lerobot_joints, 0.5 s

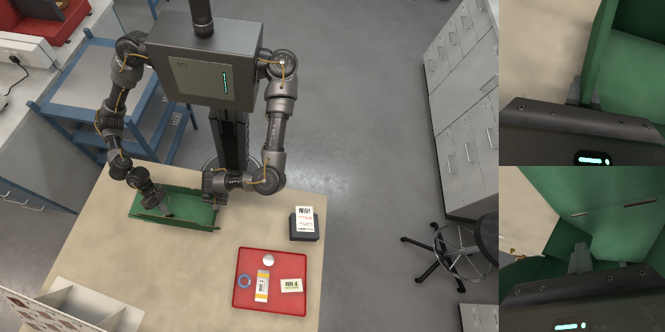R joints 21 34 -42 98 -46 -33 14, 503 -149 916, 40 49 -77, -92 20 -35, 0. L joints 61 8 -108 93 -67 -48 -5, 437 62 878, 32 1 -95, 4 -100 0, 9. Torso joints 935. Base. Camera 755 279 2036, -44 -8 -89, -19 98 0
{"right_j1.pos": 21.4, "right_j2.pos": 33.5, "right_j3.pos": -41.8, "right_j4.pos": 98.3, "right_j5.pos": -45.7, "right_j6.pos": -33.0, "right_j7.pos": 14.5, "right_grip.pos": 0, "left_j1.pos": 61.2, "left_j2.pos": 8.0, "left_j3.pos": -107.6, "left_j4.pos": 92.7, "left_j5.pos": -67.4, "left_j6.pos": -48.0, "left_j7.pos": -5.0, "left_grip.pos": 8, "t1.pos": 934.7, "forward.pos": 0.0, "left.pos": 0.0, "turn_left.pos": 0.0}

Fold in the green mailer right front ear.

{"right_j1.pos": 19.2, "right_j2.pos": 40.2, "right_j3.pos": -39.4, "right_j4.pos": 103.3, "right_j5.pos": -49.3, "right_j6.pos": -28.0, "right_j7.pos": 17.9, "right_grip.pos": 1, "left_j1.pos": 60.6, "left_j2.pos": 7.8, "left_j3.pos": -108.4, "left_j4.pos": 92.2, "left_j5.pos": -66.1, "left_j6.pos": -49.5, "left_j7.pos": -5.4, "left_grip.pos": 4, "t1.pos": 934.0, "forward.pos": 0.0, "left.pos": 0.0, "turn_left.pos": 0.0}
